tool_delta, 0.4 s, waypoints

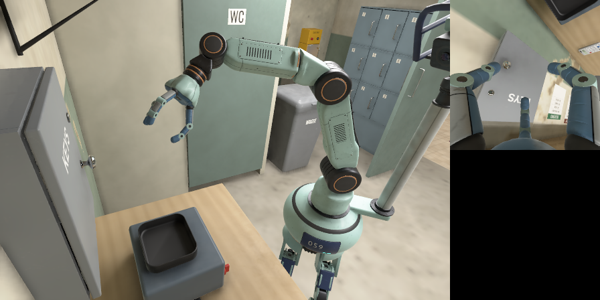R -157 305 595, -52 65 -56, 69 -8 -72, 87, tips 0 -54 146, 44 25 147, -44 25 147. Camera 1707, 2 53 85, 100 -5 0

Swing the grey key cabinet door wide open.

R462468553496473515477t500509500i484491498m516491498
